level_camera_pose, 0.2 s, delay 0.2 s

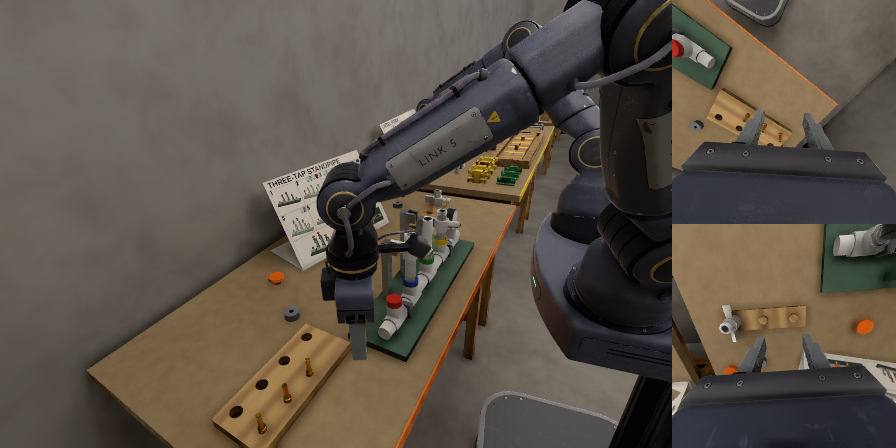R 288 436 1194, 1 100 -1, -54 0 -84, 52. L -1 387 398, 0 100 0, -4 0 -100, 55. Base. Camera 628, -4 45 89, 100 9 0
R572609549501600499446500416052 L500597349500600500496500400055 B500500500

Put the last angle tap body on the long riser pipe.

R585617571500600500445500417052
